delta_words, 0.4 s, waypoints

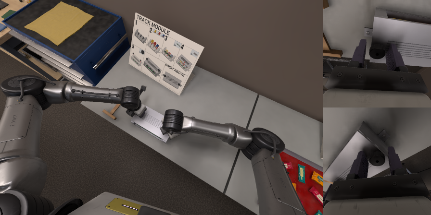R 43 636 125, 0 100 0, 44 0 -90, 44. L -127 639 223, 0 100 0, 84 0 -54, 44. Base. Head 14 69. Camera 711, 0 93 36, 100 0 0

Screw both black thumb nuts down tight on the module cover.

R right 25 up 69 near 6 tipaway 6 tipleft 1 L left 25 up 68 away 10 tipaway 6 B500500500
